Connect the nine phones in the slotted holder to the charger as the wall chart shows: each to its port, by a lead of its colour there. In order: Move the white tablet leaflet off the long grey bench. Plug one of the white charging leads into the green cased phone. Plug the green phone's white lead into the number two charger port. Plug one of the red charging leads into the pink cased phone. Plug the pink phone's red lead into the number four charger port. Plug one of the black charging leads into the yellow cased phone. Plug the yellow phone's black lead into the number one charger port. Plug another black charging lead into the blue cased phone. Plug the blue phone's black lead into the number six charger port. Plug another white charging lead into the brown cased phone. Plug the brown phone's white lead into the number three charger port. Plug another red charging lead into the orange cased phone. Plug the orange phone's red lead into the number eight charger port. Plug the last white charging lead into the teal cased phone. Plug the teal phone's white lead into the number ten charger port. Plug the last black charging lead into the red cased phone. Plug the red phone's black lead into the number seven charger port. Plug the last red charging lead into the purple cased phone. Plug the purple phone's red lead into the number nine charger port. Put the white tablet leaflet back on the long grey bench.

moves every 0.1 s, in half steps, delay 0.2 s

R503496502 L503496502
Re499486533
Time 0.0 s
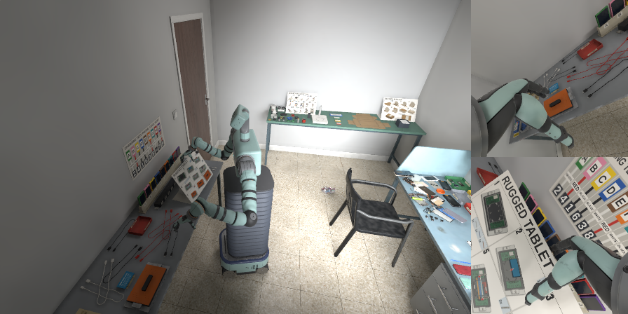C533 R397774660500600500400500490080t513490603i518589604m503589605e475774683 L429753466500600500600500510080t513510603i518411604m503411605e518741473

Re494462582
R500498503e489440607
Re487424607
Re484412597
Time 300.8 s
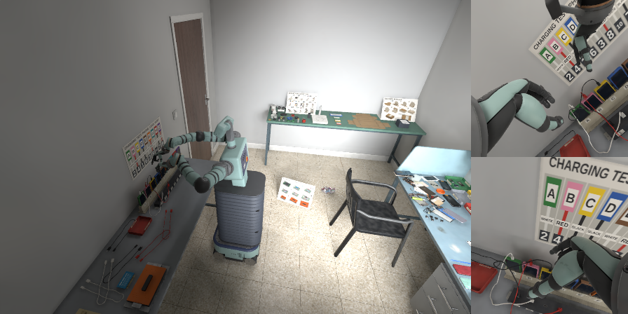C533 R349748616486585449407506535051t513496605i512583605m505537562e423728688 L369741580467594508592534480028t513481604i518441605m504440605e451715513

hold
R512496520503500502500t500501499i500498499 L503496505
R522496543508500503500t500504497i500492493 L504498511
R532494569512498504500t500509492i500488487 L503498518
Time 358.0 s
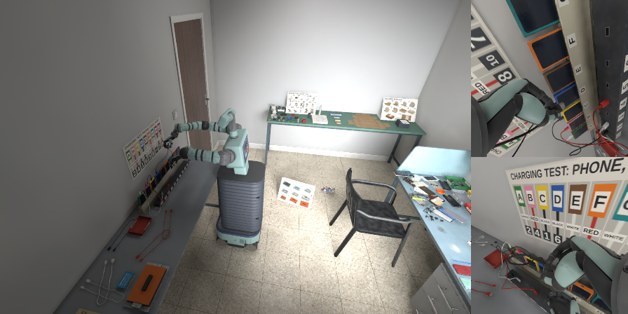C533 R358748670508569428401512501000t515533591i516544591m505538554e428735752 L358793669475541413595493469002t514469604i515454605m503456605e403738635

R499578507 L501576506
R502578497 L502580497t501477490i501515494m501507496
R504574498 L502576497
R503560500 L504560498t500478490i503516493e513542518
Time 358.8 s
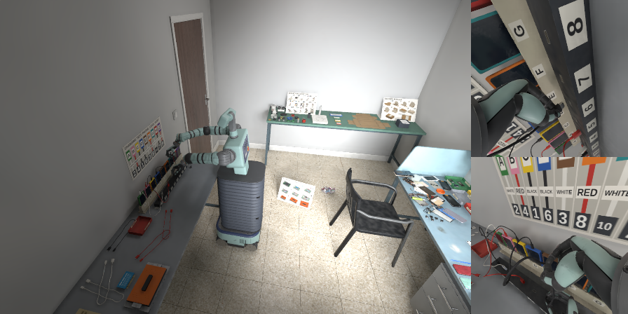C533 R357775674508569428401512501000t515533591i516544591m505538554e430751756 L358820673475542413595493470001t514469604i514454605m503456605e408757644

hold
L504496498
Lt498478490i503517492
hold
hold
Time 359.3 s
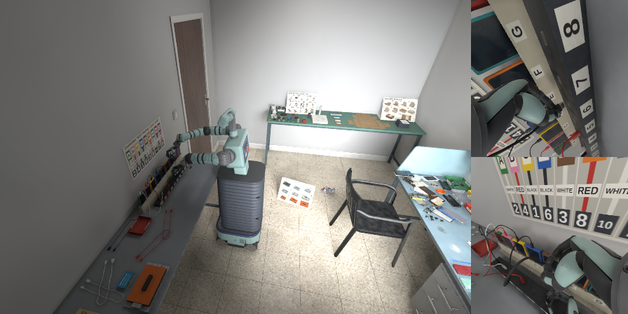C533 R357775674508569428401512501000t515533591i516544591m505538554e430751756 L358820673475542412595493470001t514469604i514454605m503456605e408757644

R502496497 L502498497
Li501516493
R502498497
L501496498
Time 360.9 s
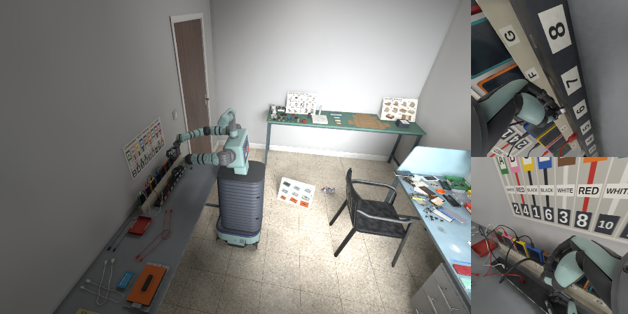C533 R357775673508569428401512501000t515533591i516544591m505538554e430751756 L358822673474541413594489467001t508469603i517456604m504453606e408758644

hold
L502494497
L502488497t510470484i499516492m503514492
L501486498
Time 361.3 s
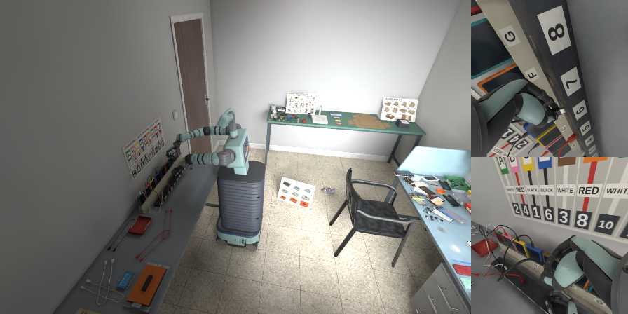C533 R357775673508569428401512501000t515533591i516544591m505538554e430751756 L358822673474541413594489467002t508469603i517456604m501453606e408758644

L503486500
hold
L503494500
hold
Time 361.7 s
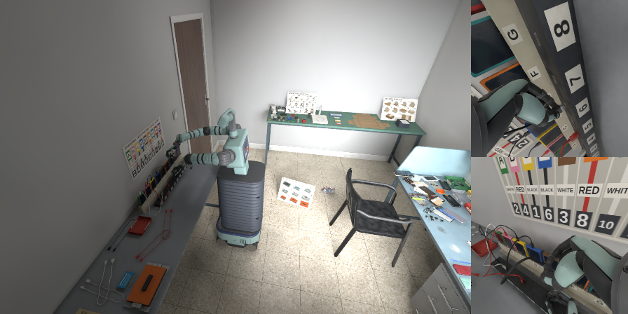C533 R357775673508569428401512501000t515533591i516544591m505538554e430751756 L358820672474542413594489467002t512469604i518454605m502455605e407757643

hold
L503498500501500506500
L503500500503500510500
L503504500
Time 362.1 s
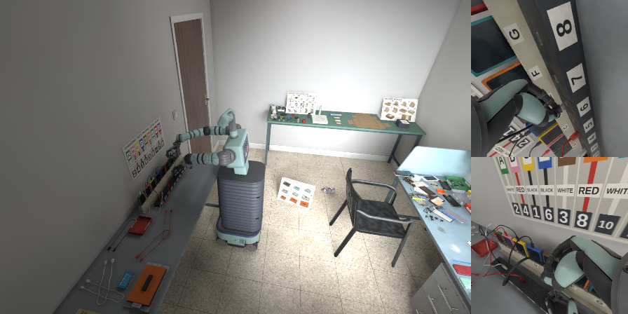C533 R357775673508569428401512501000t515533591i516544591m505538554e430751756 L358820672474542413594490467002t513469604i518454605m502455605e407757643

L504506498
L504506498500500503500t505471484i498519490m502512494
L504506498502500507500
hold
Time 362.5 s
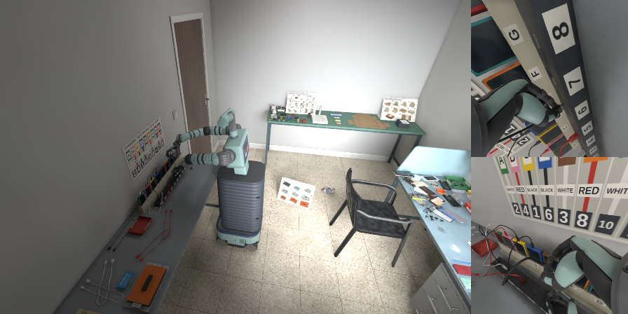C533 R357775673508569428401512501000t515533591i516544591m505538554e430751756 L358822673472541413594494467001t513469604i518454605m502455605e408758644

hold
L504502498500500500500i497518491m501513493
hold
hold
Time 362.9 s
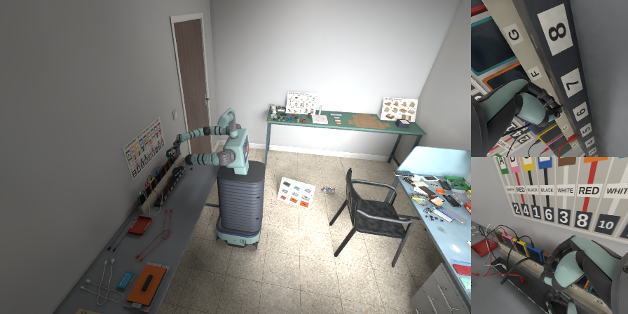C533 R357775673508569428401512501000t515533591i516544591m505538554e430751756 L358822673471541414594497467002t513469604i519454605m503455605e408759644

L504500498502500501500i498518490m503510495
L504500498502500504500
L505504497
L504506498
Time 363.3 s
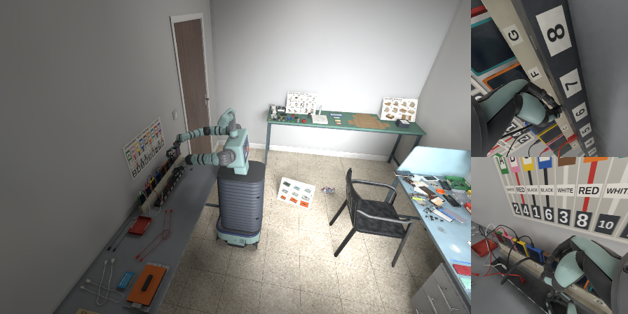C533 R357775673508569428401512501000t515533591i516544591m505538554e430751756 L358822673470541414594498466001t512469604i518454605m501456605e408759644

L502508497i499520490
L502512497
L502514497
L502512497
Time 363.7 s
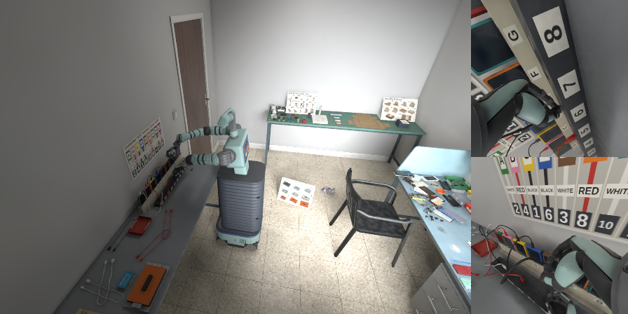C533 R357775673508569428401512501000t515533591i516544591m505538554e430751756 L359823672470541414594499467001t512469603i517454605m501455605e409761644

hold
L505508497t507471485i498519490m504511494
hold
Lt506470484i498520489m502512493
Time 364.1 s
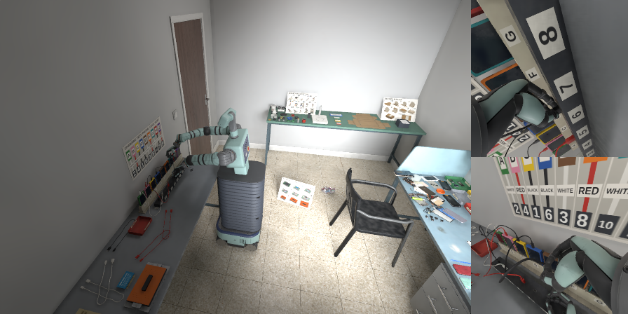C533 R357775673508569428401512501000t515533591i516544591m505538554e430751756 L358824672469540414594500466001t511469603i518454605m501455605e409761644

hold
L504506498t503484494i499510496m497507497
L501498498t501500500i500500501m499500500
L501496498t500501500i500499500m500499500
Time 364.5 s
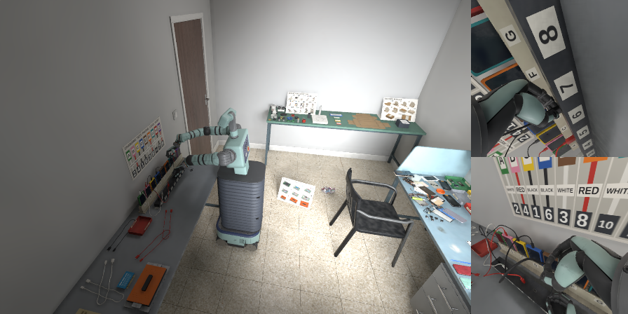C533 R357775673508569428401512501000t515533591i516544591m505538554e430752756 L358824672469540414594500466001t511469603i518455605m507454606e409761644

Lt500501500i500498500m501499500
L505492507t500501499i500497499m501498499
L508484522t501501500i500497500m501497500
L517472526503498500500t501508500i500491500m500491500e504486521
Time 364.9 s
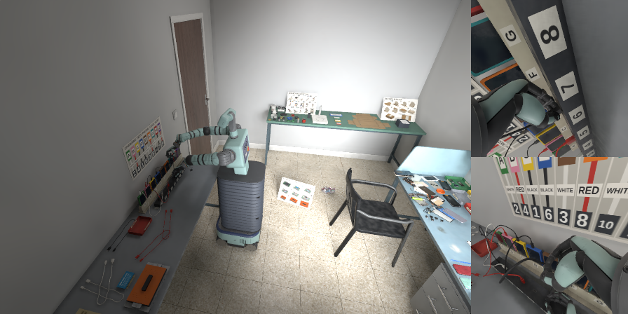C533 R357775673508569428401512501000t515533591i516544591m505538554e430751756 L358824673470541414594499467006t511472604i518453605m506453606e409761644

L533464519507496498500t501509501i500489501m499489500
L553454507515494497500i500491500
L573444492525490494500t501503500m498495500
L587432480529488492500m498498500e477424459
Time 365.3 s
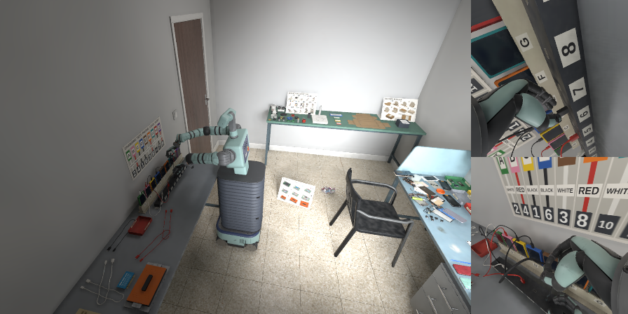C533 R357775674508569428401512501000t515533591i516544591m505538554e430751756 L363818677472545415595499468023t512479604i518443605m506443606e407755644

L595424473532486492500e483404464
R505498497503502502500 L582420458535486492500
R507500491503504505500 L556414432537490489500
R508504486504506508500 L527414412537494489500
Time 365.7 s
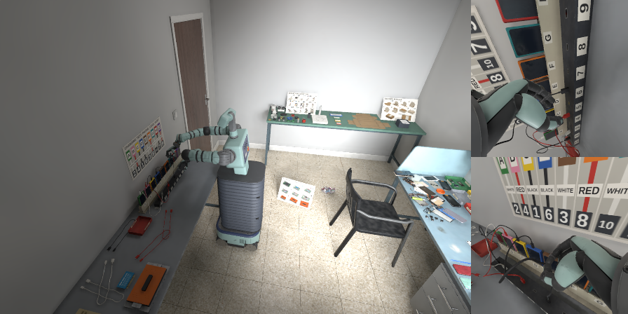C533 R357775673508570429401512501000t515533591i516544591m505538554e430751756 L382804673480566427597501475028t513481604i518440605m504440606e403735633

R509504482505508509500e498496496 L505416397536496490500e518466326
R511506476508510512500e496496492 L491416396535498492500
R515510468509512515500e495504483 L483412402534498496500
R521516461513516523500e497518472 L475406416534500502500
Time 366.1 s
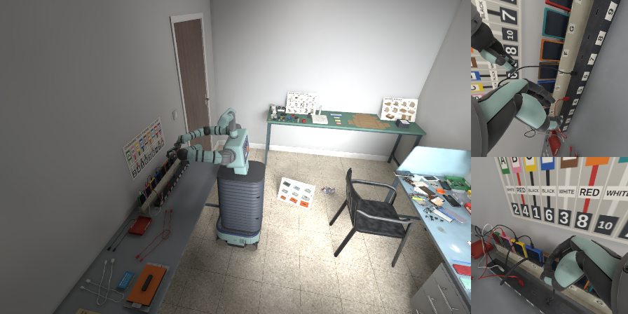C533 R358776671501572431400507505000t515533591i516544591m505538554e430751756 L387789657487583446597501477028t513481604i518440605m504440606e404725606

R526522452518524532500 L465402431535502510500
R530526442522530540500 L459400442533504516500
R531528435522534543500 L453398447533504519500
R529528434520534542500t501501501i500499501m500500501 L453400450533504519500
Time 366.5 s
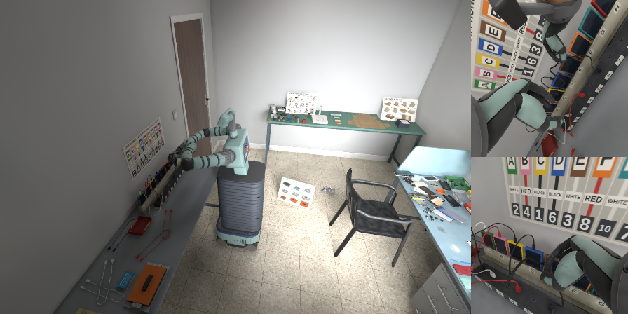C533 R361781661475578442403484521000t515533591i516544591m505538554e429757746 L380767638484595474597510477028t513481604i518440605m504440606e425721568

R528530436520530539500t500488511i498512511m500499504 L455406454532504518500
R525524446518526535500t499471514i496531514m500500505e516526403 L463420463529504515500
R521516463514520527500t499467511i497534510m500500505e513504423 L476440473521502512500
R513506480510514516500t499474503m500500505e508494448 L484460485514500508500
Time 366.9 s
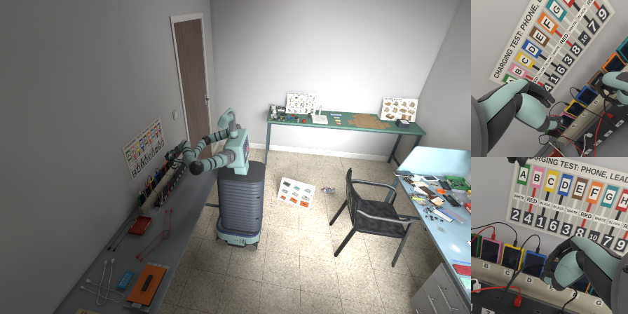C533 R365787649444573461417456535000t515531594i516547596m505537555e431766729 L370748629472596496594526478028t513481604i518440605m504440606e437718559

R507496495t499486500i500511499e501488473 L494480495
R502492504500502503500e498488493 L500492500502500501500
R499488507e497490500
R501488506
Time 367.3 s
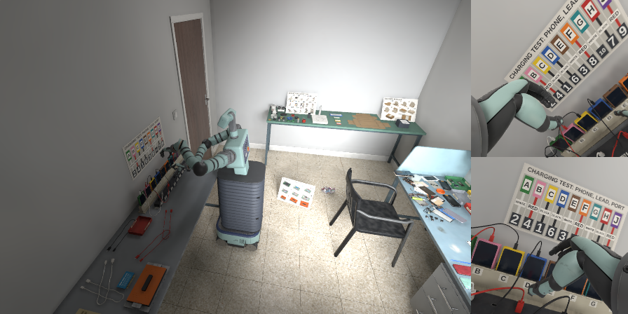C533 R367789643431567473429443540050t513497605i513581606m505537562e432765718 L365739624467594507592534481028t513481604i518440605m504440606e443717556

R503488505
R503488505
R504486508
R511476512
